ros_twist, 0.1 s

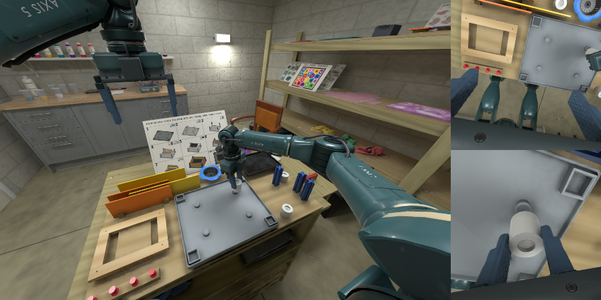R 504 -253 88, -18 -11 -98, 51 -86 0, 37. L 494 0 416, 0 0 -100, 0 -100 0, 110. Base. Head -23 33. Camera 111 -35 535, 77 -33 -54, -39 -92 0

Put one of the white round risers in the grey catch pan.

right_twist: {linear: {x: 0.028, y: 0.011, z: -0.039}, angular: {x: -0.08, y: 0.03, z: 0.00}}
right_gripper: {position: 0.024}
left_twist: {linear: {x: 0.000, y: 0.000, z: 0.000}, angular: {x: 0.00, y: 0.00, z: 0.00}}
left_gripper: {position: 0.110}
cmd_vel: {linear: {x: 0.000, y: 0.000}, angular: {z: 0.00}}
head: {pan: 0.00, tilt: 0.00}
